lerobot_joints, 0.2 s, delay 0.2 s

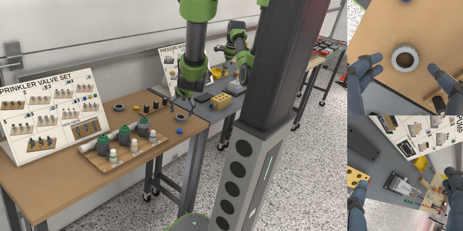R joints 41 -10 125 0 -110 0, 388 -487 259, 53 -46 -71, 53 -47 70, 126, tips 0 -75 146, 12 74 147, -12 74 147. L joints -61 17 62 -40 -85 -78, 369 -151 55, 0 0 -100, 82 57 0, 76, tips 0 48 145, 12 -46 147, -12 -46 147. Torso joints 840. Camera -433 893 792, 55 -67 -50, -73 -67 11
{"right_j1.pos": 40.8, "right_j2.pos": -10.1, "right_j3.pos": 125.3, "right_j4.pos": 0.1, "right_j5.pos": -110.2, "right_j6.pos": 0.3, "right_grip.pos": 100, "right_thumb_x.pos": 0.0, "right_thumb_y.pos": -74.9, "right_thumb_z.pos": 145.6, "right_index_x.pos": 11.5, "right_index_y.pos": 73.7, "right_index_z.pos": 146.7, "right_middle_x.pos": -11.5, "right_middle_y.pos": 73.7, "right_middle_z.pos": 146.7, "left_j1.pos": -60.8, "left_j2.pos": 16.7, "left_j3.pos": 61.8, "left_j4.pos": -40.1, "left_j5.pos": -84.8, "left_j6.pos": -78.5, "left_grip.pos": 61, "left_thumb_x.pos": 0.0, "left_thumb_y.pos": 47.6, "left_thumb_z.pos": 145.2, "left_index_x.pos": 11.5, "left_index_y.pos": -45.9, "left_index_z.pos": 146.7, "left_middle_x.pos": -11.5, "left_middle_y.pos": -46.0, "left_middle_z.pos": 146.5, "t1.pos": 840.2}

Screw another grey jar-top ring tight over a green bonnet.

{"right_j1.pos": 40.8, "right_j2.pos": -10.1, "right_j3.pos": 125.2, "right_j4.pos": 0.2, "right_j5.pos": -110.2, "right_j6.pos": 0.3, "right_grip.pos": 100, "right_thumb_x.pos": 0.0, "right_thumb_y.pos": -74.8, "right_thumb_z.pos": 145.6, "right_index_x.pos": 11.5, "right_index_y.pos": 73.6, "right_index_z.pos": 146.8, "right_middle_x.pos": -11.5, "right_middle_y.pos": 73.6, "right_middle_z.pos": 146.8, "left_j1.pos": -60.9, "left_j2.pos": 17.2, "left_j3.pos": 60.5, "left_j4.pos": -40.1, "left_j5.pos": -84.1, "left_j6.pos": -77.9, "left_grip.pos": 61, "left_thumb_x.pos": 0.0, "left_thumb_y.pos": 47.8, "left_thumb_z.pos": 145.2, "left_index_x.pos": 11.5, "left_index_y.pos": -46.2, "left_index_z.pos": 146.7, "left_middle_x.pos": -11.5, "left_middle_y.pos": -45.9, "left_middle_z.pos": 146.5, "t1.pos": 840.2}
